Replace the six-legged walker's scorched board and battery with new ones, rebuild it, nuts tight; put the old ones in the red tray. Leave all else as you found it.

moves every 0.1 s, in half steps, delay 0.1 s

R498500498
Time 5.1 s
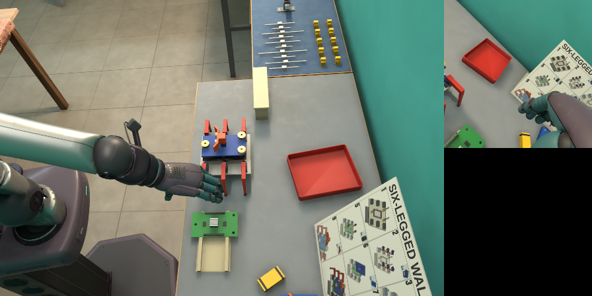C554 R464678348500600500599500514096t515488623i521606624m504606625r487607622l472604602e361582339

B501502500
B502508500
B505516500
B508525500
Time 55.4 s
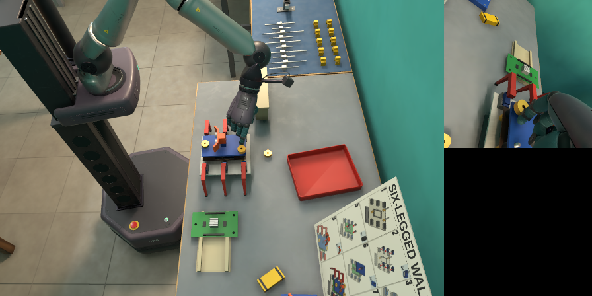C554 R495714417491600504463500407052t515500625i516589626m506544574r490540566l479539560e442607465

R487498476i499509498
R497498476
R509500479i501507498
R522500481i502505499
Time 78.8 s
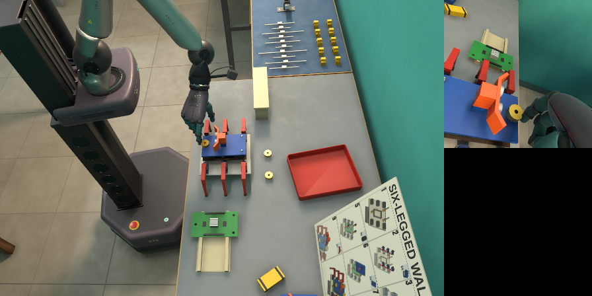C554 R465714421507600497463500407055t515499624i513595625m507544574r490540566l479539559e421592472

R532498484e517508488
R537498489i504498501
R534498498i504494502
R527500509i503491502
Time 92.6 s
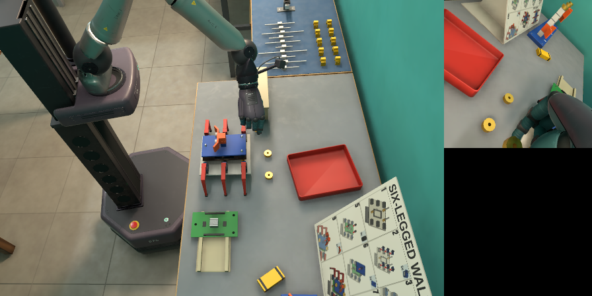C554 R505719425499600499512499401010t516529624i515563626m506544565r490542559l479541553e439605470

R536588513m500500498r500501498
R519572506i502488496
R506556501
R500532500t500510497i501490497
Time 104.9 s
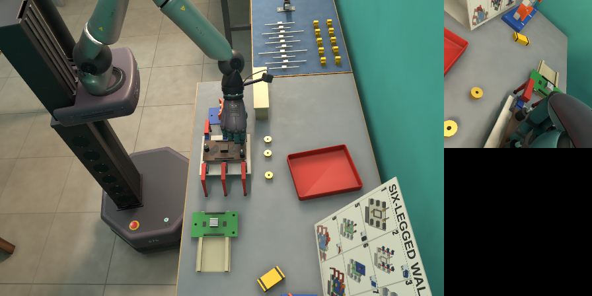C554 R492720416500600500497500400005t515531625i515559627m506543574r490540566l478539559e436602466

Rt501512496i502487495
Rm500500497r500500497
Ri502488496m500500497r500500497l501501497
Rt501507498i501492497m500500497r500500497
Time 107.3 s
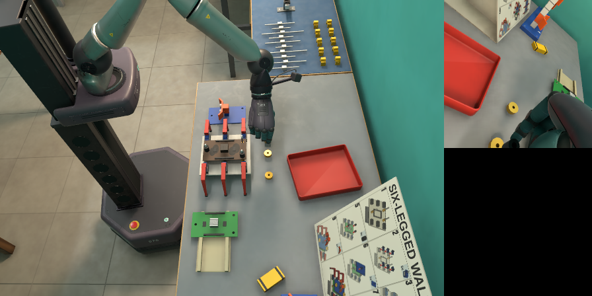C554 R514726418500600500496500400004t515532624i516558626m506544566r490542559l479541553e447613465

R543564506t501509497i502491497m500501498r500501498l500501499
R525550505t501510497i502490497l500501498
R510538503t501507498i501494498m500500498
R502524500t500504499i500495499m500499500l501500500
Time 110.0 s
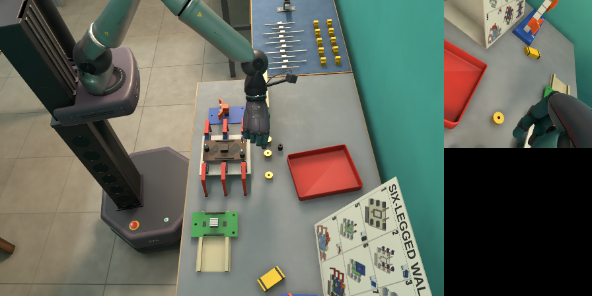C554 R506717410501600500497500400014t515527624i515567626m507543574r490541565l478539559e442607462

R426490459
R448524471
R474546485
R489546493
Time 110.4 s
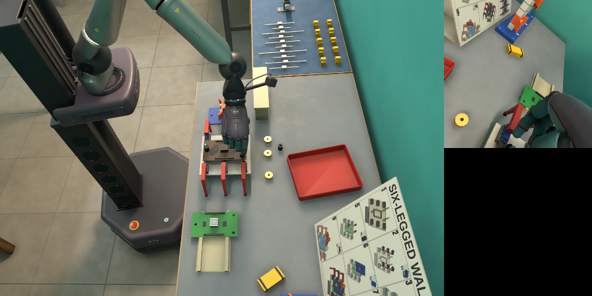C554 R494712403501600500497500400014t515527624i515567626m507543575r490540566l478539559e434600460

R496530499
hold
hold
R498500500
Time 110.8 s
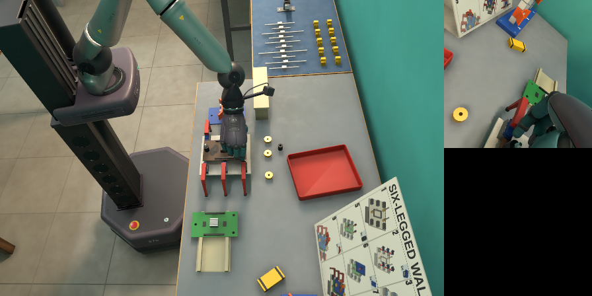C554 R492720402500600500497500400014t515527624i515567626m507543575r490540566l478539559e437603460

hold
Rt500504501i500494500
hold
Rt500504500i500493500
Rt500506500i501493500
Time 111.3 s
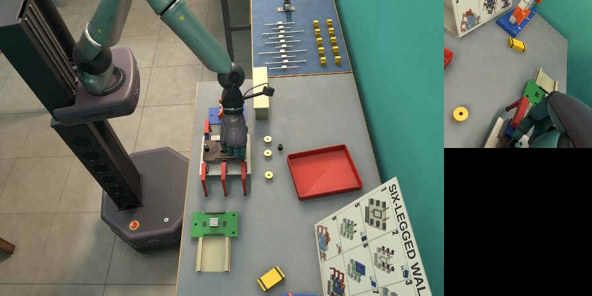C554 R492720402500600500497500400008t515530625i515562626m507544575r490540566l478539559e437603460

Rt500506500i501493500
Rt500501499i501497499
Rt500505498i501493497m500500499
Rt501510497i502489496m500500497r500500497l501500498
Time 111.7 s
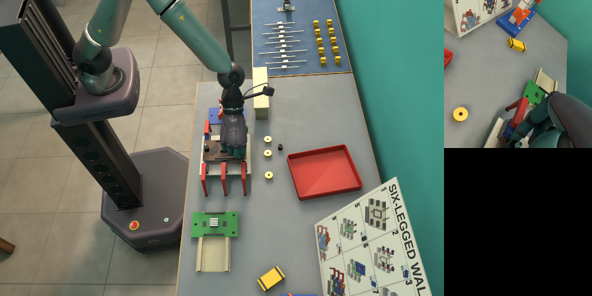C554 R492720402500600500497500400005t515531625i516559626m507544575r490540566l478539559e437603460

Rt501512496i502487495
Ri502488496m500500497l501500497
Rt502512496i502487496m500500497r500500497
Rm500500497l501500498
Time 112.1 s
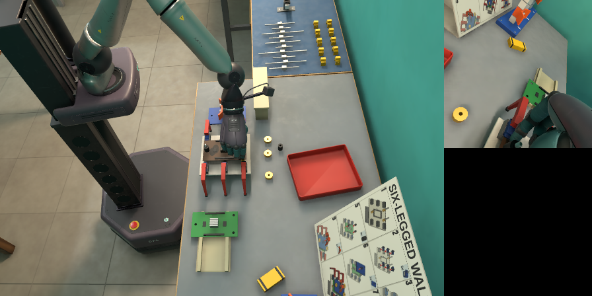C554 R492720402500600500497500400003t514533624i516558626m507544571r490540563l479539557e438603460

R498496500m500500497r500500497l500500498
R498488500
R498480502m500500497r500500497l500500498
R500472500
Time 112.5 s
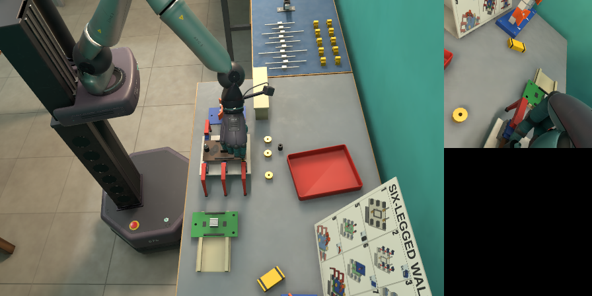C554 R492719402500600500497500400003t514533624i517558626m507544568r491540560l479539554e437603460

R500470500t503511497m500500497r499501497l500501498
R500470500
R498472500m500500497l500501498
R498468500e481486492
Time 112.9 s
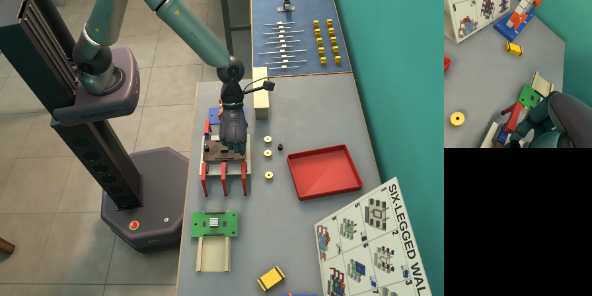C554 R492714402500600500497500400003t515533624i517558626m507544565r490541557l478540552e434601460

R498466498m500501498r500502499l500501499
R500470498
R503480496
R517496490
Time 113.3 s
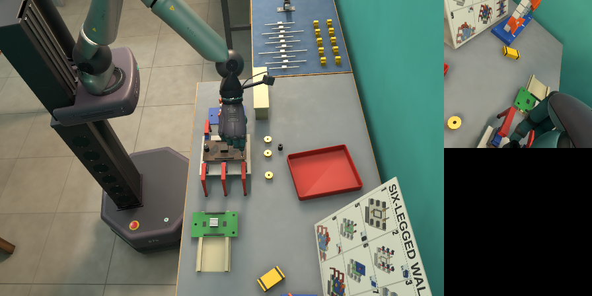C554 R492709402500600500497500400004t515532624i517558626m507545563r490542556l478541551e431598460

R532514480
R550536467
R563554457
R570566450t504512497i501488496
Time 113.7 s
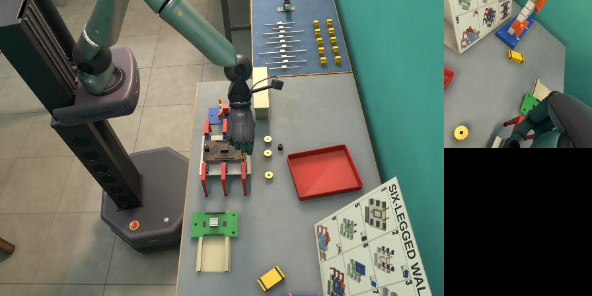C554 R499712398500600500496500400004t515532624i517557626m507545562r490543556l478541551e435602458

R572572448
R570574448
R564574453
R554570463
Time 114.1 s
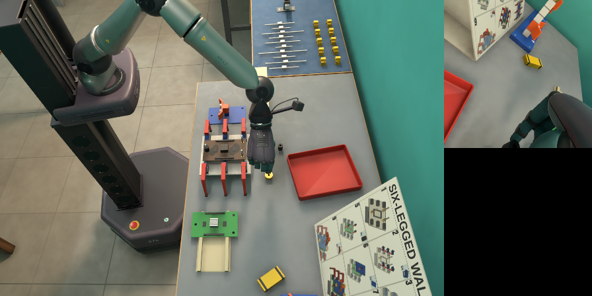C554 R512725389500600500497500400004t517532624i516558626m507545562r490543556l478541551e448616451

R541564474
R524554485
R509542493e516538486
R502524498t501512497
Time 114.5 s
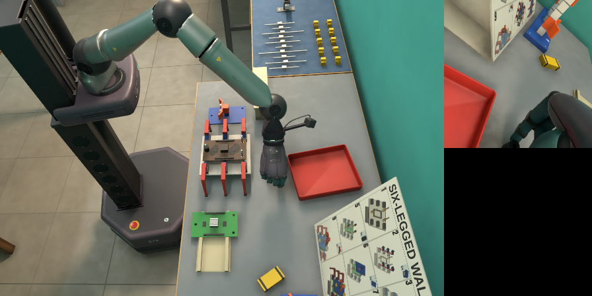C554 R518735384500600500496500400004t517532624i516558626m507545562r490543556l478541551e455629446

hold
hold
hold
hold
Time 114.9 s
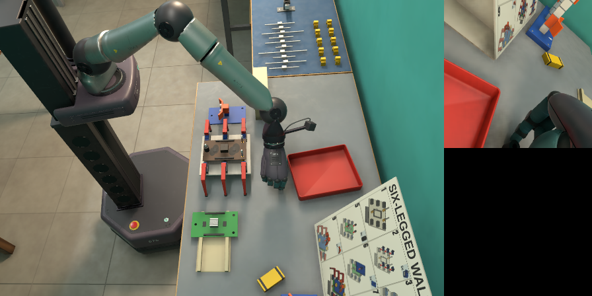C554 R519738384500600500496500400004t517532625i516558626m507545562r490543556l478541551e456631445

hold
R498500502
hold
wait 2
Rt500508497i501492497
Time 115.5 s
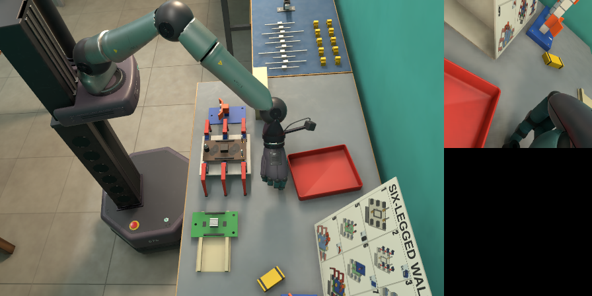C554 R519738384500600500497500400004t517532625i516558626m507545562r490543556l478541551e456631445

Rt500502499i500498499
Rt500499500i500501500
Rt501497500i500503500
Rt500495500i499506500m500500501
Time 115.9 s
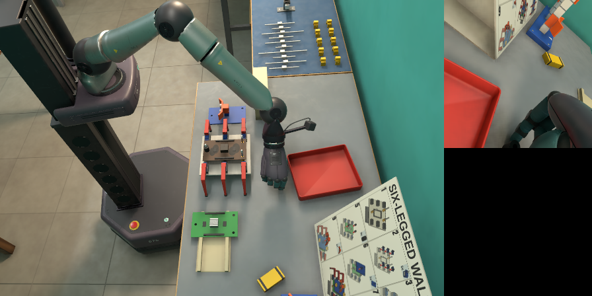C554 R519738384500600500497500400006t516531624i516559626m507545562r490543556l478541551e456631445

Rt500492500i499510499m500500502r500498503l501498503
Rt499497500i499507500m500499507r500498507l501498505
Rt499500500i500503500m500499505r500499505l500499504
R498492502m499499507r500500503l500500502
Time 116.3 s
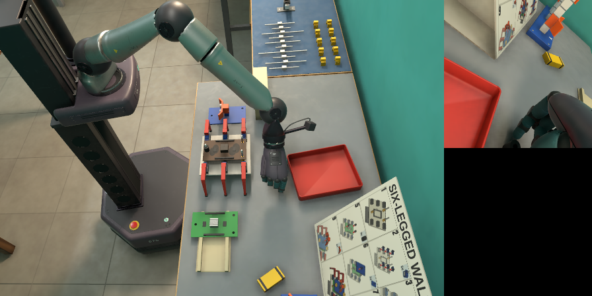C554 R519739384500600500497500400015t516525625i515566625m507545564r490542558l478540552e456631445

R498476502m499500505r500500502l500500502
R496454503m500500505
R488432504m500500502r500500502
R477416509m500500502r500500502l500500502
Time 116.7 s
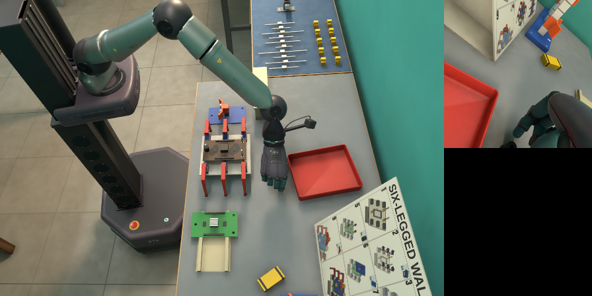C554 R519736384500600500497500400014t515526625i515568626m506543572r490541563l478539556e455629446

R456410520r500500502
R434412533
R413422544r500499501l501500501
R400436549e424412536
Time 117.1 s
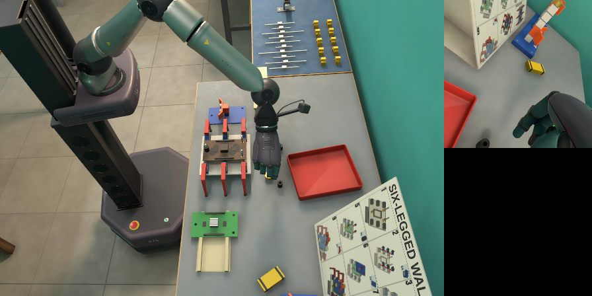C554 R514722387501600500497500400014t515527625i515567626m506543574r490541565l478539559e447616450

R390454551
R381468550500500502500
R377480550
R378488552
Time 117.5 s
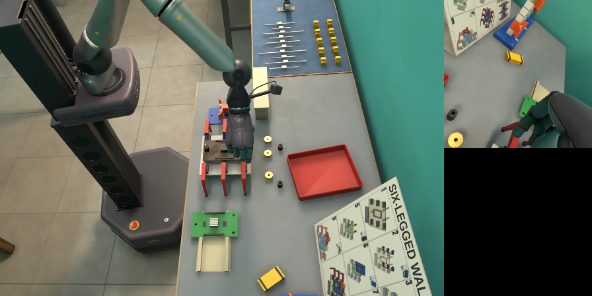C554 R494711396501600499497499400014t515527625i515567626m506543574r490540566l479539559e434601457

R380500554
R386512553
R405526545
R429536531
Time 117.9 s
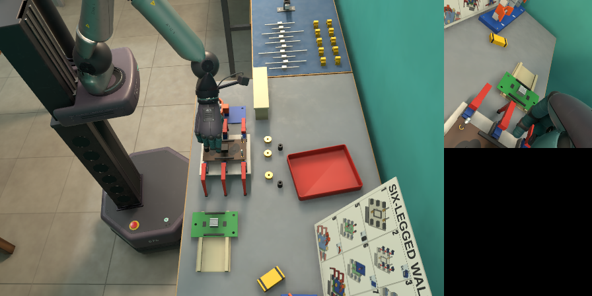C554 R473711406501600499497499400014t515527625i515567626m506543574r490540566l479539559e421592464

R460544515
R481546507e532516500
R494532501e528514494
Re513506494
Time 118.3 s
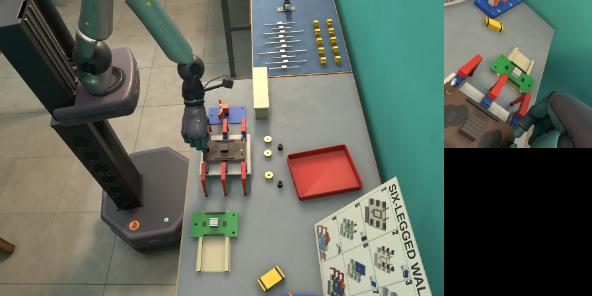C554 R464718410500600499497499400014t515527625i515567626m506543574r490540566l479539559e422593467

hold
R498500500
hold
Rt500505500i500494500
hold
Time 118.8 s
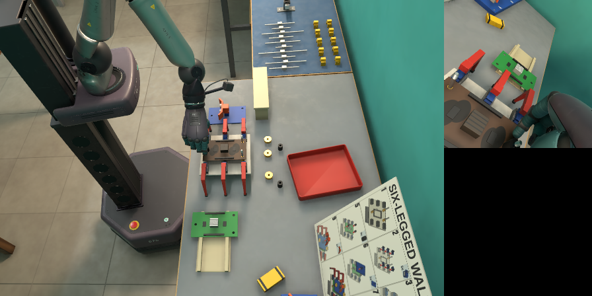C554 R464720410500600500497500400014t515527625i515567626m506543574r490540566l479539559e424594466

Rt499505500i500494500
Rt500505500i501493500
Rt500505500i501494500
Rt500501499i500497499
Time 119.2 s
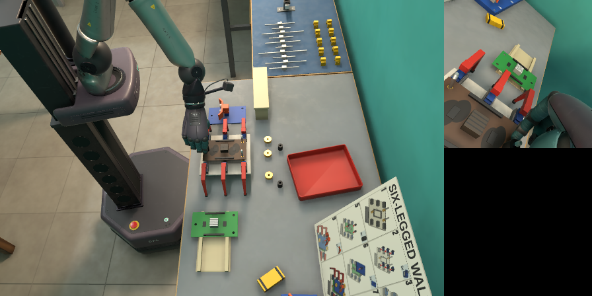C554 R464720410500600500497500400005t515532625i516560626m506543574r490540566l479539559e424594466

Rt501505498i501494497m500500499
Rt501509497i502490496m500500497r500501498l500500498
Rt501512497i502487496r500500497
Rm500500497l501500497
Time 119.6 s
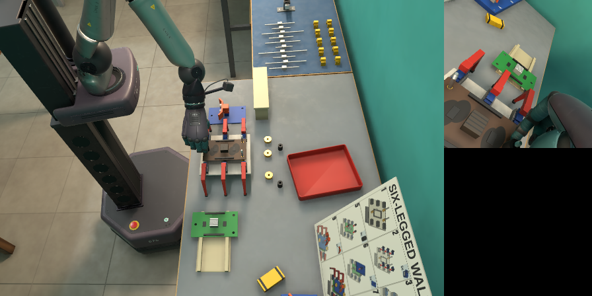C554 R464720410500600500497500400004t515533624i516559625m506544573r490540565l479539559e424594466

Rm500500497r500500497
Rt502509497i502490496m500500497r500500497l501501498
R498496500t501505498i501493498m500500497l500500498
R498488500t501504499i501495499m500500497r500500497l500500498
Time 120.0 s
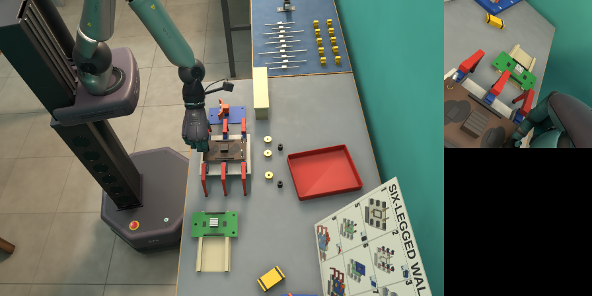C554 R464720410500600500497500400003t515533624i516559625m506544569r490540561l479540555e424594466

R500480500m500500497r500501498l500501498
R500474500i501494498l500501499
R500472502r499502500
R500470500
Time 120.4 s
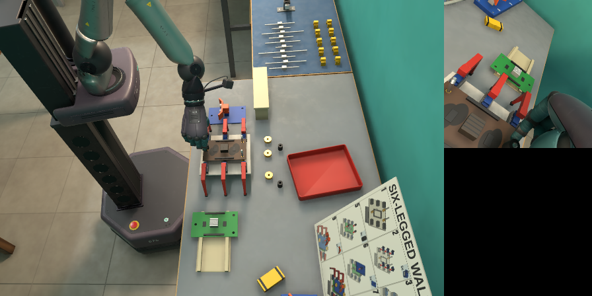C554 R464716410500600500497500400004t515533624i516560626m506544566r490541559l479541553e421592466

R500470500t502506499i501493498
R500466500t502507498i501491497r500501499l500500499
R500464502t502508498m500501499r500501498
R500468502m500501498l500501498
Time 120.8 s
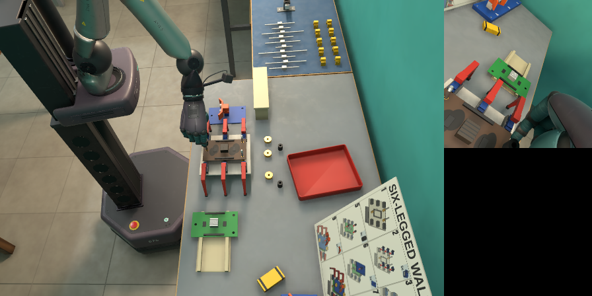C554 R464711410500600499497499400003t515533624i516559625m506544566r490542559l478541553e417590466

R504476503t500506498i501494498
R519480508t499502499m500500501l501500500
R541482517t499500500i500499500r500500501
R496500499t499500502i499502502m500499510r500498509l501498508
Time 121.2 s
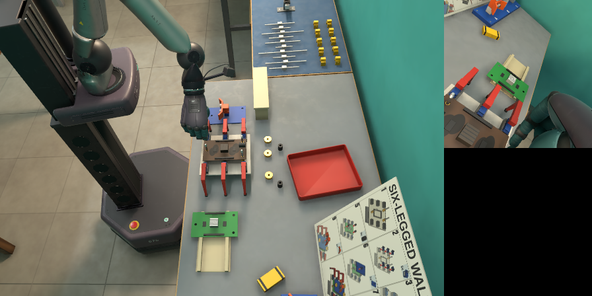C554 R466707411500600500497500400000t516538623i517553623m506545565r490543558l478541552e413588466

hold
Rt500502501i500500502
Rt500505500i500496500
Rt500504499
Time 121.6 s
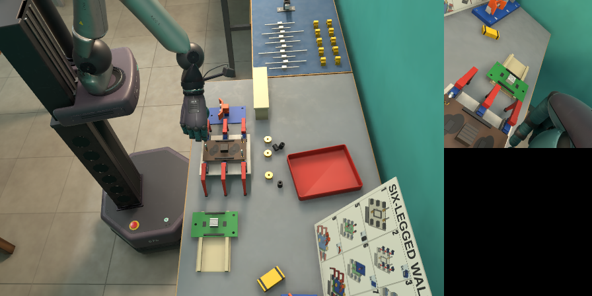C554 R465707411500600500497500400000t515539625i516555626m506544574r490541566l479539560e413588466

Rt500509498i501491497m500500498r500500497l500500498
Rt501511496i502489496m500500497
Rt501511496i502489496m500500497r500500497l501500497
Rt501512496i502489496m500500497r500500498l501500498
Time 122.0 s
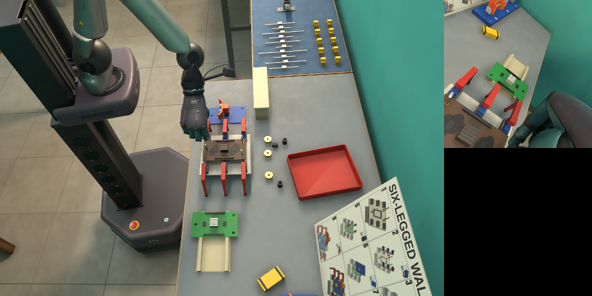C554 R465707411500600500497500400000t515542624i517552626m506544571r490541564l479539558e413588466

R510494501501500504500t501508497i501492497
R529486504501502508500t501498499i500502499m500500501r500500501l500500501
R558488511500502518500t500487500i499512500m500500504r500500502
R585498515501504526500t500484500i499515500l500500502
R608514522502504534500r500500502l500500502
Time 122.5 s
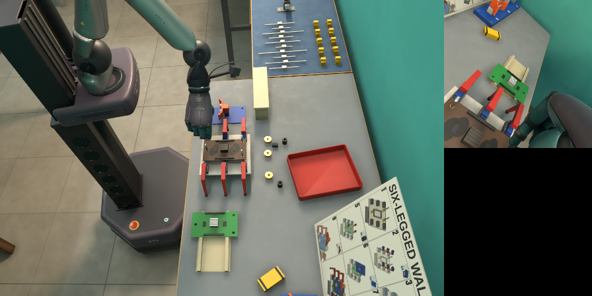C554 R468706411497600500496500400000t515541624i516553625m506544571r490540563l479539557e416589465

R622526524503506538500
R625538528505506540500e635604484
R623548528505506540500e633622483
R617556527505506538500e625640484
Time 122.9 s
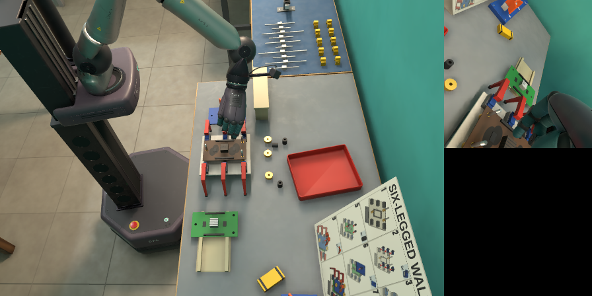C554 R487708415476597501493500400014t515526624i516567626m507544574r490540565l479539559e437603464

R612562526503506536500e616660489
R600568523502504530500
R587574519503504526500
R566574514503502520500
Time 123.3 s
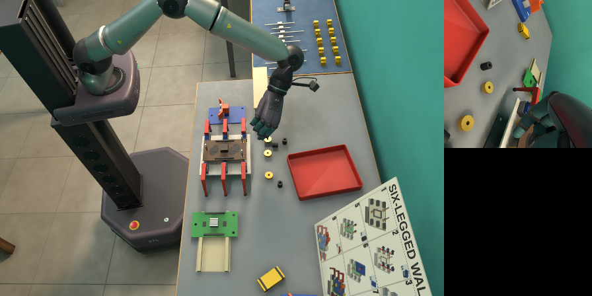C554 R509720420452587505489500401015t515526624i516567626m507544574r490540566l479539559e458630462

R541570509502502514500
R521554505
R508530503
R502512500
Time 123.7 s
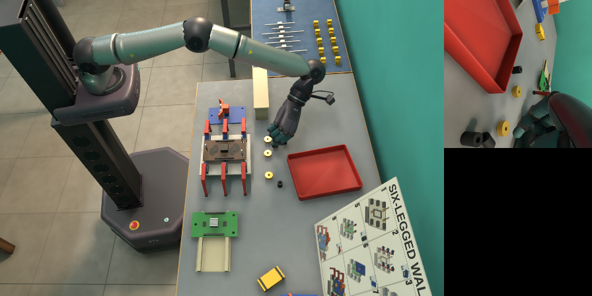C554 R518731422443582507488500401015t515526624i516567626m507544574r490540566l479539559e467655460

hold
hold
R498498500
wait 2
R500496500
